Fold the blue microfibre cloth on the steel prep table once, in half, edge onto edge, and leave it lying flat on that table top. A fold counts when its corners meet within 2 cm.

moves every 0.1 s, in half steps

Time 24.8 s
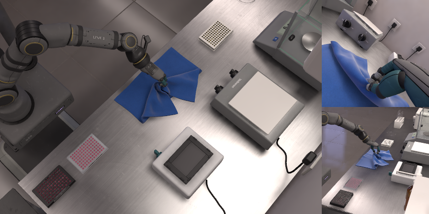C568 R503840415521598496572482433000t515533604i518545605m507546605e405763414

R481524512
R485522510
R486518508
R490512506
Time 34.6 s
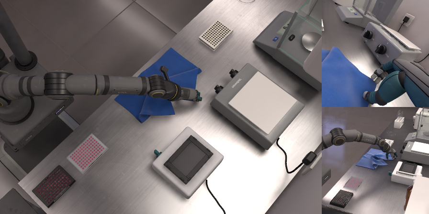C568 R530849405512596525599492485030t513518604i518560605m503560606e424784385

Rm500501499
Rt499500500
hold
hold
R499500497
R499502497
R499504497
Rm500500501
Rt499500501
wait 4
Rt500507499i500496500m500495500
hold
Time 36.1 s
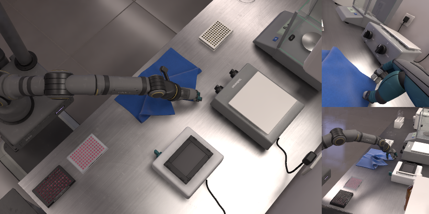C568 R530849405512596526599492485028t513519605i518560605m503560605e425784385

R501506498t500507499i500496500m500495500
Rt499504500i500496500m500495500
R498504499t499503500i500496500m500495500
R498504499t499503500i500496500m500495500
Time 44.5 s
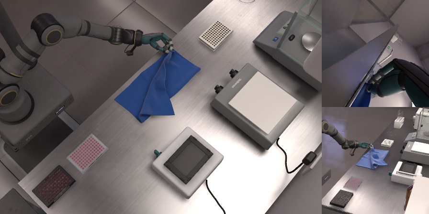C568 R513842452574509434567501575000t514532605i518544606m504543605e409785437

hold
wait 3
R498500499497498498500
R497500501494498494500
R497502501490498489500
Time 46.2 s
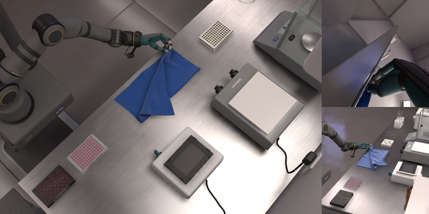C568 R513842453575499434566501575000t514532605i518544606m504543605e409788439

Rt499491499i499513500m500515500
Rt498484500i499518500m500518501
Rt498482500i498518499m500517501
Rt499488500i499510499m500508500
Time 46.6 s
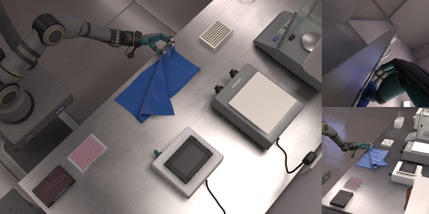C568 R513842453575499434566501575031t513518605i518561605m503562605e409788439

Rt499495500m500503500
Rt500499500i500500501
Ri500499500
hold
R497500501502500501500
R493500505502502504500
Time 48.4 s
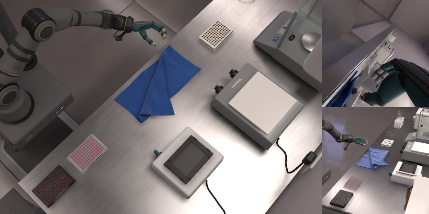C568 R503837460569521431571500570034t513516604i517562605m503563605e403777436

R490474501508504507500
hold
hold
hold
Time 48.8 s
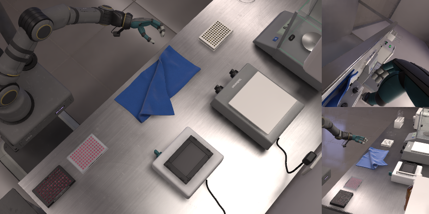C568 R501834460567526430572501569034t513516604i517562605m503563605e402774435

hold
R501488494504504505500t500501500i500501500
R502478489509506508500t501506499i500497500m500498500
R499466486516510512500t500502500i500499500
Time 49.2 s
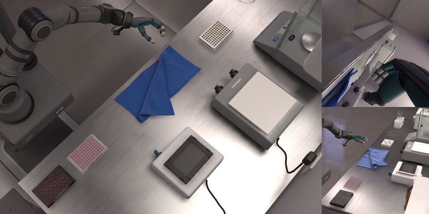C568 R501832459564530430574501568031t513518604i517561605m503562605e402774434

R498458483520512514500t500505500i500498500
R498452480523516516500t501511498i500493499m500496499
R499448478525516517500t500502500i500499500m500499500
R497448477526518520500t500497500
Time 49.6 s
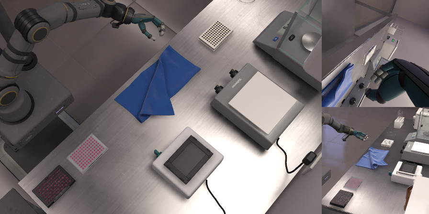C568 R500826457556543429579499561021t513524603i517557605m503559605e402769429

R498448476526518520500
R498450476524518519500
R500452477525516517500
R499456478521514515500
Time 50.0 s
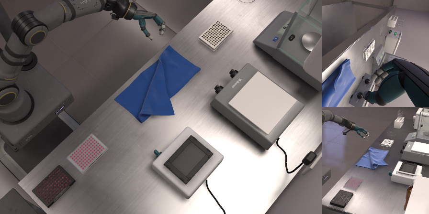C568 R500819453544558431584500554028t513519604i517559605m503560605e401765425

R499462481518512513500
R499474486511508509500
hold
R501494494503502502500
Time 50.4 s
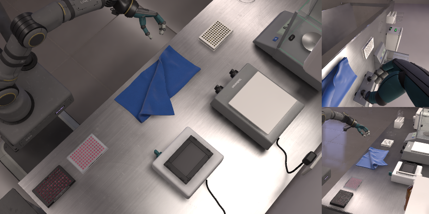C568 R499816452538564433587501550028t513519604i517559605m503560605e401764422

hold
hold
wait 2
R498500499
R499506502502496504500
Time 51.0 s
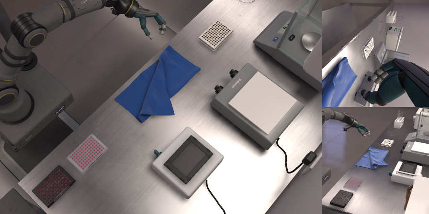C568 R499816452538564433587500550028t513519604i517559605m503560605e402764422

R499514506507492509500
R499522509513488514500e501498494
R498528515519484518500
R499530522527478521500e500494488
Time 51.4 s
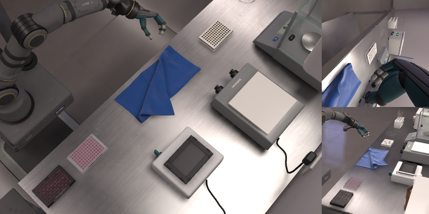C568 R499820454537571440583503556028t513519604i517559605m503560605e402764421

R500530528535474520500
R504522537542470515500e498492483
R511508541551470509500e499490481
R520488542557470501500e498490480
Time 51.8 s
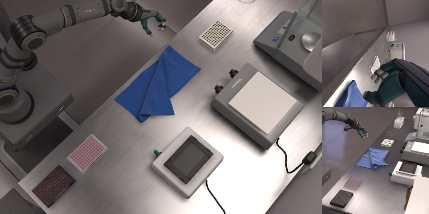C568 R500825461538585464573496568028t513519604i517559605m503560605e402762418

R532464537564474489500
R547436523568482475500e499488474
R564408498570494460500
R581380461569510445500e495488474
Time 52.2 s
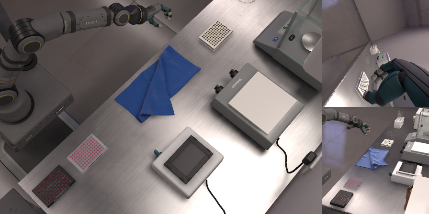C568 R509816467551586499564463567028t513519604i517560605m503560605e402761414

R593360413564528433500e497488470
R595346354558550425500e495488469
R586346293548576422500e495488469
R565366253541594429500
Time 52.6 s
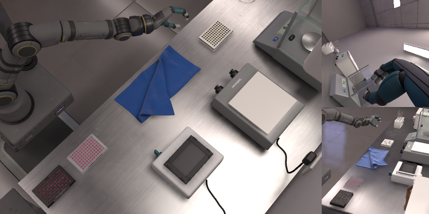C568 R524792447581559505554423533028t513519604i517560605m503560605e401759410

R543404233536608447500e508498479
R517448234535614465500
R501490264540610484500
R493528310548598500500
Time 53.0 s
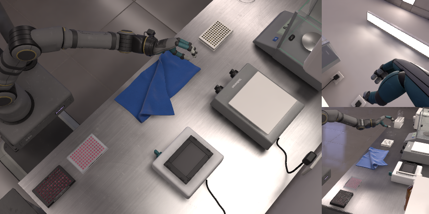C568 R528782405583545467544411487028t513519604i517560605m503560605e402759407

R490560358555584513500
R486584392561574522500
R480602419564566528500
R475610444564558533500
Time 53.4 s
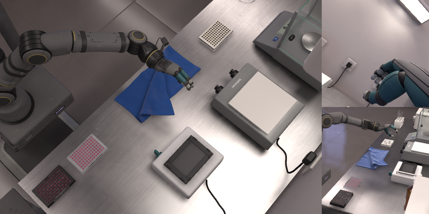C568 R524796388560566456538427443028t513519604i517560605m503560605e409764406

R471614467565548536500e539538493
R469612486562540536500
R468606502560532535500e531534495
R469596517556526535500
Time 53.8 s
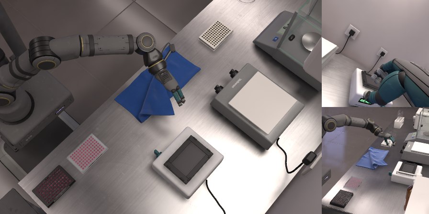C568 R519813387539586468534454418028t513519604i517560605m503560605e414769405

R471582525554520531500e524528495
R476570530548516528500
R477556531541510524500
R484542528535506520500
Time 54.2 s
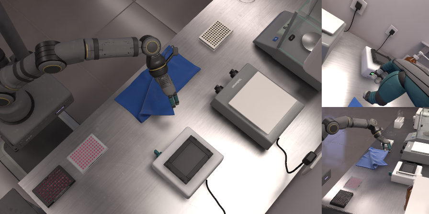C568 R514825393522597490531483406028t513519604i517560605m503560605e418773404

R487530522526504515500e510512499
R491518516517502510500
R493510508510502506500
R496504502
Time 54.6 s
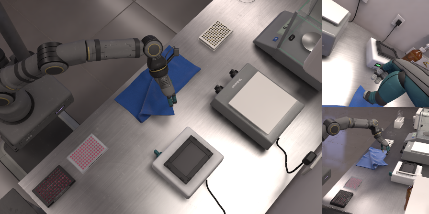C568 R512829397515599501530496405028t513519604i517560605m503560605e419775404

hold
hold
hold
R499506497
R501516494499500502500
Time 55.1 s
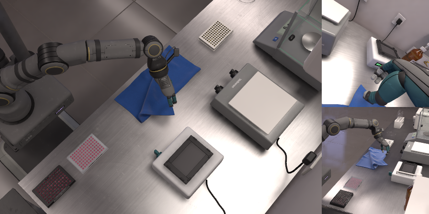C568 R512830397515599502530497405028t513519604i517560605m503560605e419775404

R503526490500500504500
R504532489499500506500
R504538486499500506500
R504540486499500506500
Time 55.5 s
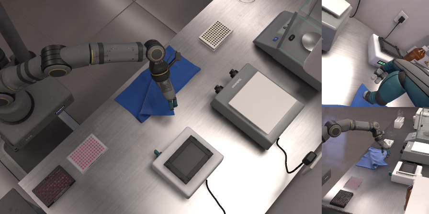C568 R513835395512599501530497405028t513519604i517560605m503560605e421778403

R504540486500500507500
R505540487500500507500
R504536489500500507500
R503530490
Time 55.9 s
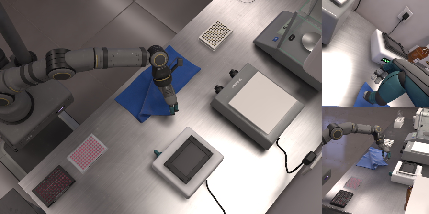C568 R513842393508600501530499405028t513519604i517560605m503560605e424782403

R501520494
hold
hold
hold
hold
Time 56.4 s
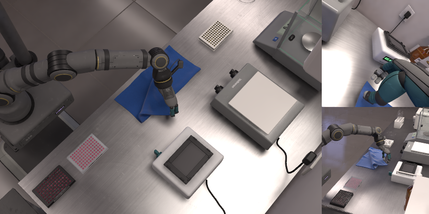C568 R513844393507600501530499405028t513519604i517560605m503560605e425784402

R498500499
R497504501
R496508500499500502500
R495510501
R495512501
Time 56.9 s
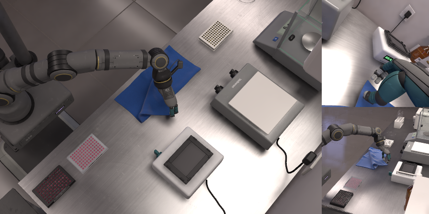C568 R513845393506600500530498405028t513519604i517560605m503560605e425784403

R496512502
R497514501
R497514501
R498512499
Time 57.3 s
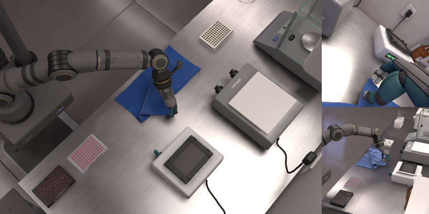C568 R513847394506600500530498405028t513519604i517560605m503560605e425784403

R497510498
R498510496
R499508497
R498508499
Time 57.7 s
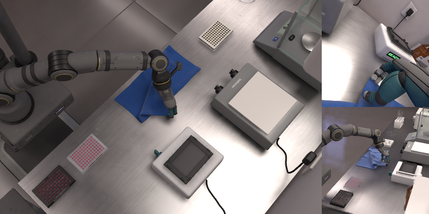C568 R512849394506600500530498405028t513519604i517560605m503560605e425785403

R498508499
R498510499
R499498497t500500501
Ri501501501
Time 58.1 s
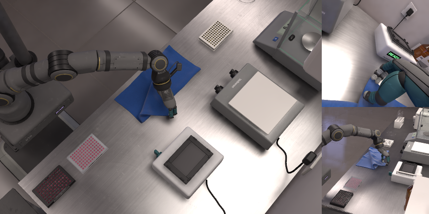C568 R512849394506600500530498405028t513519604i517560605m503560605e425785403

Rm500501501
hold
Rt499499500
R500500500
hold
R500502500
R498504499i499500499
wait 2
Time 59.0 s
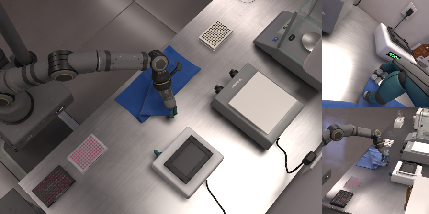C568 R512849394506600500530498405029t512519605i517560605m503560605e425785403

hold
R498504499m500501500
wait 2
Rt500505500i501497501m500495500
hold
Rt500506500i500496500
Rt500505500i500494500m500495500
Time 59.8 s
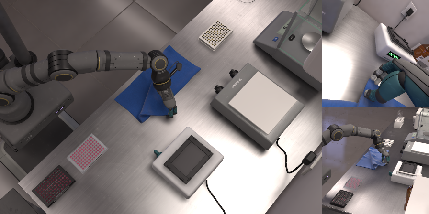C568 R512849394506600500530498405022t512522605i518557606m504556605e425785403

Rt500505500i500494500m500495500
Rt500505500i500495500
Rt500506500i500494500m500495500
R499506497t500506500i500494500
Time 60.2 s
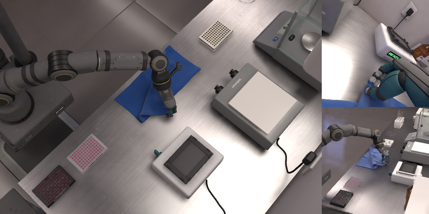C568 R512849394506600500530498405011t513527605i518551606m504551605e425785403

Rt500506500i500494500m500496501
R499504497t500506499i500493499m500495500
Rt500507499i500493499m500495500
Rt500508500i500493499m500494500
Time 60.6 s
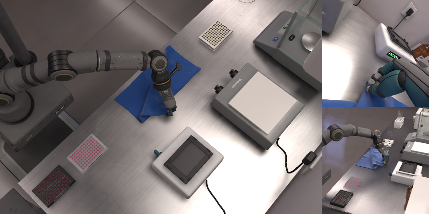C568 R512849394506600500530498405002t512531605i518545606m504546605e425785403

Rt500503499i500494499m500495500
Ri499493498m500494500
Rt500503498i499495498m500495499
Rt501512497i499495498m500497498
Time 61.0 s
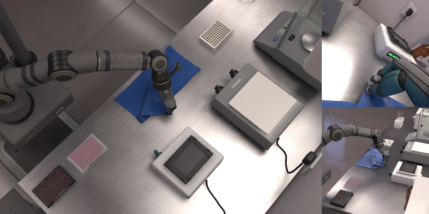C568 R512849393506600500530498405000t512529606i518541605m503542606e425785403

Rt501517496i499494498m500497498
Rt501519495i499494497
Rm500497498
Ri499492497
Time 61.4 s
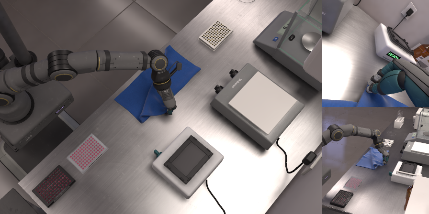C568 R512849394506600500530498405000t512532606i518543606m503543606e425785403

hold
R499498497t502520493i499489495m501494497
R498496499502502497500t503526489i498485493m501492496
R495492501503502495500t503527489
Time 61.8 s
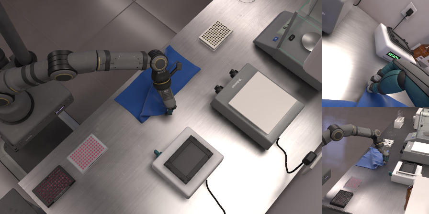C568 R512849394506600500530498405000t512533606i518540605m503543606e425784403

R492484502503506490500i498487494
R488476505504508486500
R486468508506512482500m502490495
R482464510505514480500
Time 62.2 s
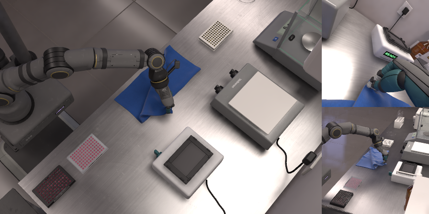C568 R511846395513599502526499403000t511541604i518537604m502545607e422779403

R480462511506516478500
R476464514505518475500m502489494
R470466515504522473500t503518492
R468470519504522470500
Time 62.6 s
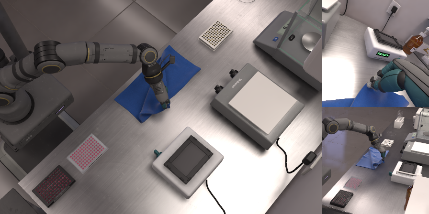C568 R509840397526596503517499401000t512542604i518538604m504545607e417771404

R467474518504522470500
R467480518504522470500
R470482515502518473500
R474488513500514479500
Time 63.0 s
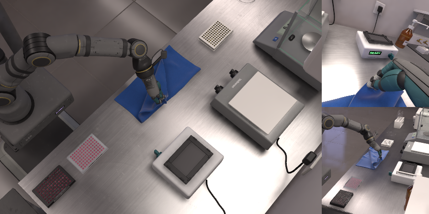C568 R505836400542591501505499400000t513542604i518538604m504546607e410765406

R484492507501510487500
hold
hold
hold
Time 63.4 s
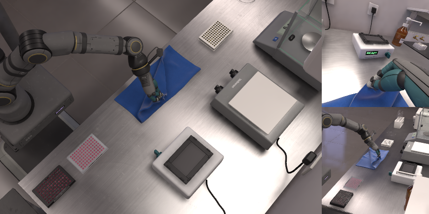C568 R503835401547588499500499400000t513542604i518538604m504546607e409764407

hold
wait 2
R493492505499504495500
R486486513498510487500
R476482521499516478500
